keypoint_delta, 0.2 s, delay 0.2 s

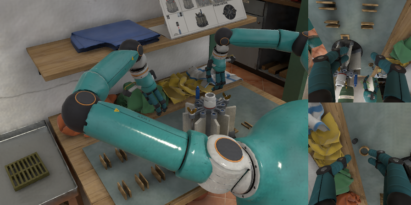R 221 622 1129, -11 97 19, 38 22 -90, 40, tips 0 -29 146, 12 28 146, -12 28 147. L -30 546 852, 26 95 16, -50 -1 86, 53, tips 0 36 145, 12 -35 147, -12 -35 147. Base. Camera 753, -3 53 85, 100 6 0

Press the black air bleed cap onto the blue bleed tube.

R501552536489502492514501495t500501500i500501500m500500500 L500500500498500504502500496t500500500i500500500m500500500
